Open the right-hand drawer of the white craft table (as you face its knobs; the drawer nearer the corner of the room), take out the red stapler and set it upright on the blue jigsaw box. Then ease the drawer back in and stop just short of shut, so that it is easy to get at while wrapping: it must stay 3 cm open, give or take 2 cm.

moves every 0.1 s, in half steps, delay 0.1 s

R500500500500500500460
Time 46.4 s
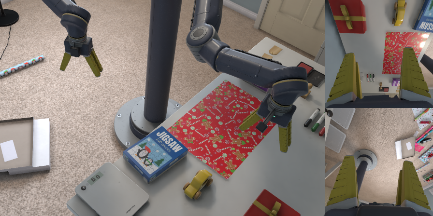C548 R441739512500600500402500518110e394678585 L597715421500600500417500556110e550679489

R506506495498498499460
R514516490494494500460
R526530485487486502500
R540542479479480502500
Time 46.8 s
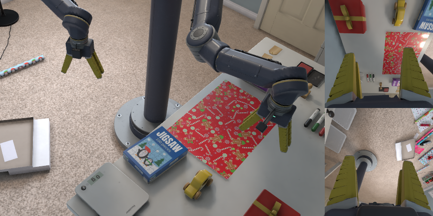C548 R444742510500600495401500512101e396682584 L597715421500600500417500556110e550679489

R550558473473474500460
R556574469468470501461
R559582464464468502500
R566582462464466502500
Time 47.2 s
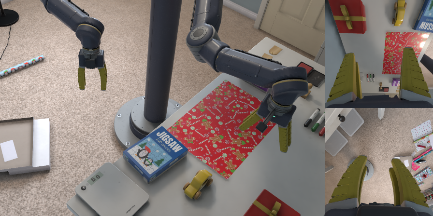C548 R455757503503597474400500491050e401700587 L597715421500600500417500556110e550679489

R571576461464466502500
R571572461464468502500
R572570463462468501500
R571574465462466501500
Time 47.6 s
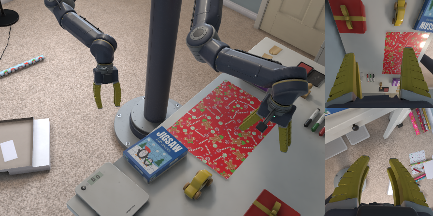C548 R471773495511587452406494467050e411717591 L597715421500600500417500556110e550679489

R569576465464466502500
R565578466464468502500
R563578465464468502500
R561578466464466502500
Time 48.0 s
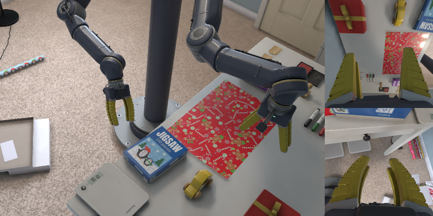C548 R487792486526571435419480446050e422729593 L597715421500600500417500556110e550679489

R560570468466468500500
R557562469469472499500
R546546474475478501500
R530530484483486501500
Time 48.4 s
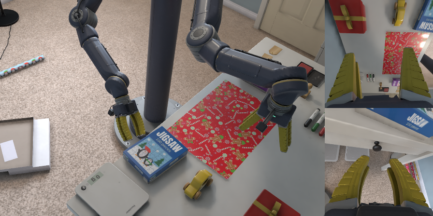C548 R498804480539557428430468436050e434733590 L597715420500600500417500556110e550679489

R513516491491492501500
hold
hold
R499500502
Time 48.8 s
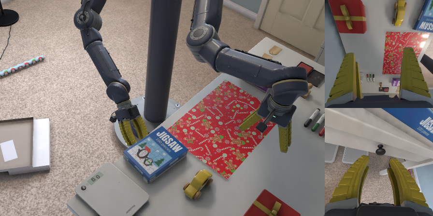C548 R499805479541556428432466435050e437733589 L597715421500600500417500556110e550679489

hold
R501502498
R504502495
R508506488
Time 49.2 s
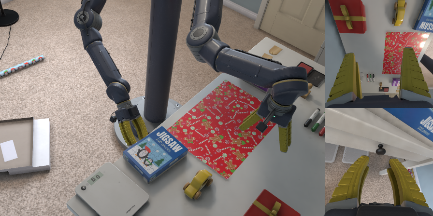C548 R500806479540556428432466435050e438733588 L597715421500600500417500556110e550679489

R513510479
R519512472
R522514469
R520512470
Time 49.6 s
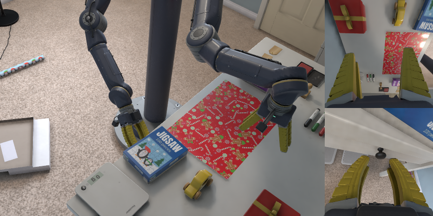C548 R504808473541556428432466435050e447730582 L597715421500600500417500556110e550679489

R516512474500500500460
R513510479500500500460
R510506482500500500460
R505504491
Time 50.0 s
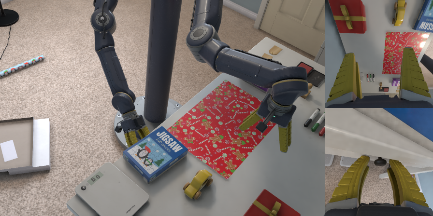C548 R507810468541555427432466435045e458725576 L597715421500600500417500556110e550679489

R501500496502502501460
R500500500502502501466
R502502501500500500500
hold
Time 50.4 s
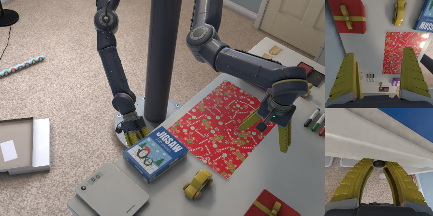C548 R506810468541555427431466436027e459725575 L597714421500600500417500556110e550679489

hold
R496504507
R487504515
R474506530
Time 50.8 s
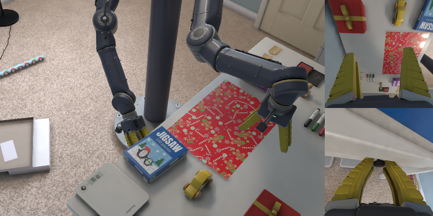C548 R505810469541555427431467436025e456726576 L597715420500600500417500556110e550679489

R459508544
R442506560 L499498502
R431504567
R421504572
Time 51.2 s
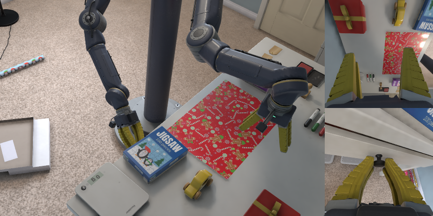C548 R495810478541556427431467436024e438732588 L597715421500600500417500556110e550679489

R418504575 L500500500
R416504577
R418506577
R418504575
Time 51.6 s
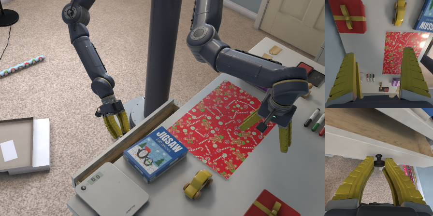C548 R476809495541555427431467436023e418735603 L597715420500600500417500556110e550679489

R418504575
R418504577
R416504577
R414506576
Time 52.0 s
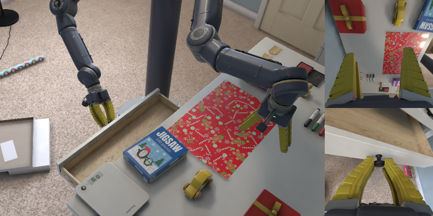C548 R461809508541555427431467436023e402732617 L597715420500600500417500556110e550679489

R413506574
R418506571
R428506566
R439508557
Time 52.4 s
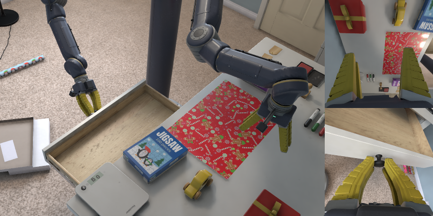C548 R445809523541555427431467436023e391727630 L597715420500600500417500556110e550679489

R448508547
R460508536
R471506527
R482506518
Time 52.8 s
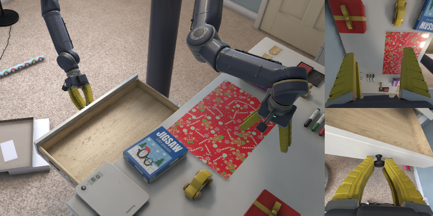C548 R437809530541555427431467436023e386724635 L597715420500600500417500556110e550679489

hold
hold
hold
R490508512 L498500499500500500460
R481508519
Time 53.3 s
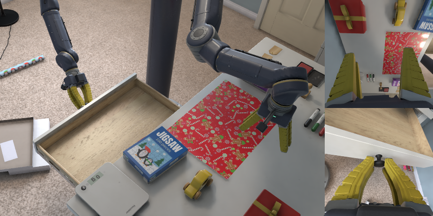C548 R437809530541555427431466436023e386724636 L597715420500600500417500556110e550679489

R472508531
R462510541
R453510552
R444510558
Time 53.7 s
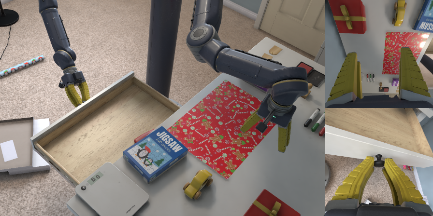C548 R431809535541554427431466436023e382721640 L597715420500600500417500556090e550679489

R447510557
R456510549
R468510536
R479510527
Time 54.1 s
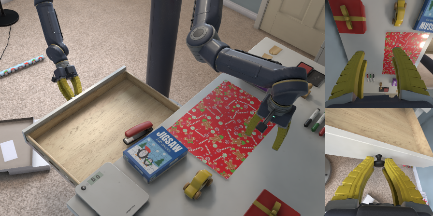C548 R421809543541554427431466436023e378717646 L597715420500600500417500556071e550679489

R488510517
hold
hold
hold
L500500500499498498500
